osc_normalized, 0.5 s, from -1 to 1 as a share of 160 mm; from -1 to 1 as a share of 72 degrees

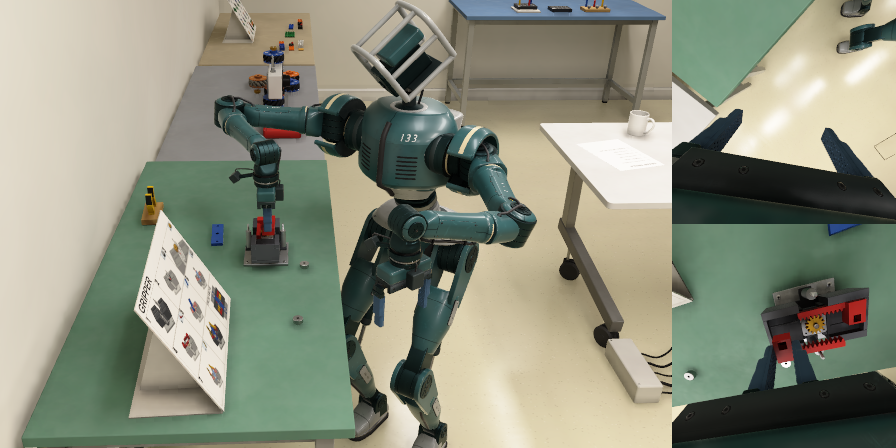R 371 -214 128, 0 0 -100, -77 -64 0, 23. L 551 325 173, 0 0 -100, -96 28 0, 110. Base. Camera 1655 977 1046, -71 -53 -46, -60 80 1

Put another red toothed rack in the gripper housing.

[0.006, 0.001, -0.088, -0.002, 0.001, 0.000, 0.82, 0.000, 0.000, 0.000, 0.000, 0.000, 0.000, -1.00, 0.000, 0.000, 0.000]
